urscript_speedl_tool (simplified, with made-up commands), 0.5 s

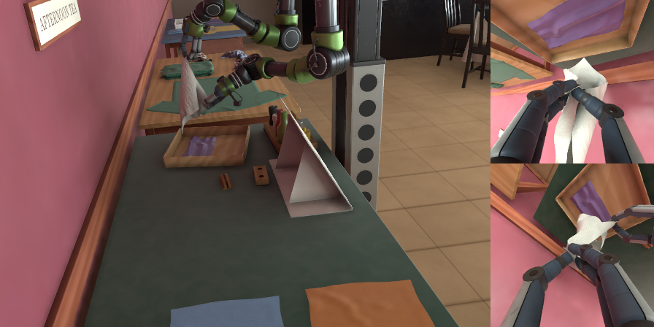R -247 366 1758, -30 95 1, 77 25 -59, 0, tips 0 -4 145, 12 2 146, -12 3 148. L -183 534 1699, -68 62 39, -52 -5 -85, 0, tips 0 7 146, 12 -2 147, -12 -2 147. Base. Camera 743, -3 42 90, 100 7 0

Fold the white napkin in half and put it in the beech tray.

right: speedl(in_tool([0.027, -0.006, 0.005, -0.06, 0.02, -0.13]), a=5)
right: rq_move(254)
right: set_thumb([0.000, 0.000, 0.000])
right: set_index([0.000, 0.000, 0.000])
right: set_middle([0.000, 0.000, 0.000])
left: speedl(in_tool([-0.011, 0.033, -0.038, 0.12, 0.20, 0.19]), a=5)
left: rq_move(255)
left: set_thumb([0.000, 0.000, 0.000])
left: set_index([0.000, 0.000, 0.000])
left: set_middle([0.000, 0.000, 0.000])
set_base([0.000, 0.000, 0.000])
